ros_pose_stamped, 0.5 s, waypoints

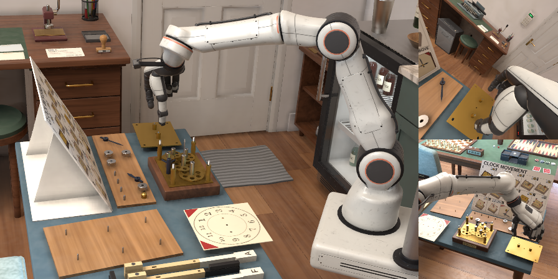R 719 -64 98, -2 -3 -100, 62 -78 1, 61, tips 21 10 177, 22 123 178, 9 62 105, -14 58 94, -30 56 85. Base. Camera 71 1614 913, 25 -86 -45, -95 -31 7
pose: {position: {x: 0.7193, y: -0.0640, z: 0.0983}, orientation: {x: 0.944, y: 0.329, z: -0.012, w: 0.012}}
gripper: {position: 0.0607}
thumb: {thumb_x: 0.0213, thumb_y: 0.0102, thumb_z: 0.1768}
index: {index_x: 0.0217, index_y: 0.1225, index_z: 0.1783}
middle: {middle_x: 0.0092, middle_y: 0.0620, middle_z: 0.1054}
ring: {ring_x: -0.0140, ring_y: 0.0576, ring_z: 0.0938}
little: {little_x: -0.0299, little_y: 0.0557, little_z: 0.0849}
base: {forward: 0.0000, left: 0.0000, turn_left: 0.000}

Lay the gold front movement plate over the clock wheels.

pose: {position: {x: 0.7205, y: -0.0699, z: 0.0459}, orientation: {x: 0.958, y: 0.287, z: 0.003, w: 0.014}}
gripper: {position: 0.0610}
thumb: {thumb_x: 0.0214, thumb_y: 0.0100, thumb_z: 0.1768}
index: {index_x: 0.0218, index_y: 0.1227, index_z: 0.1783}
middle: {middle_x: 0.0092, middle_y: 0.0619, middle_z: 0.1054}
ring: {ring_x: -0.0140, ring_y: 0.0576, ring_z: 0.0937}
little: {little_x: -0.0296, little_y: 0.0557, little_z: 0.0851}
base: {forward: -0.0001, left: 0.0001, turn_left: 0.000}
